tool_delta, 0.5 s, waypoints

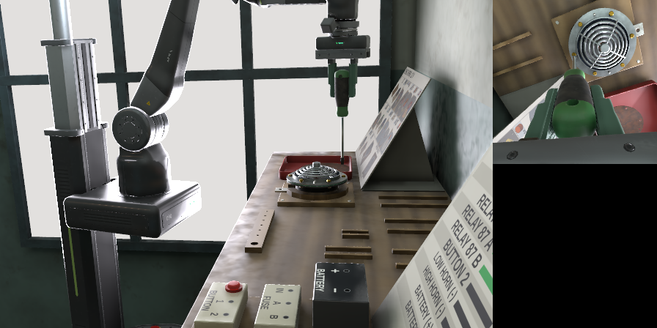R 209 133 1226, 0 100 0, -91 0 41, 31. Base. Camera 378, -1 23 97, 100 4 0

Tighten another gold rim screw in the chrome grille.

R518519476500500372490 B500500500
